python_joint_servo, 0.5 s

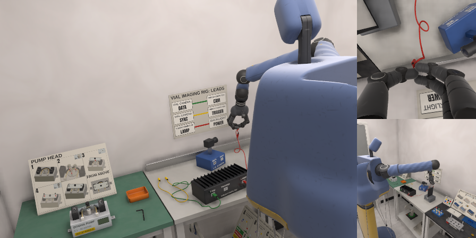R joints 110 55 -123 100 -62 -10 74, 847 -476 207, 33 -10 -94, 51 86 8, 0, tips 0 -7 159, 15 6 160, -15 6 160. Torso joints 821. Base. Camera -505 833 860, 81 -52 -29, -56 -82 -11
arm.servo_j([1.926, 0.964, -2.152, 1.752, -1.087, -0.166, 1.298])
arm.gripper.move(0.000)
arm.move_thumb(0.000, -0.007, 0.159)
arm.move_index(0.015, 0.006, 0.160)
arm.move_middle(-0.015, 0.006, 0.160)
torso.move(0.821)
base.move(0.000, 0.000, 0.000)

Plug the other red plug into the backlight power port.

arm.servo_j([1.876, 0.886, -2.155, 1.524, -1.087, -0.004, 1.203])
arm.move_thumb(0.000, 0.001, 0.153)
arm.move_index(0.015, -0.002, 0.155)
arm.move_middle(-0.015, 0.000, 0.156)
torso.move(0.823)
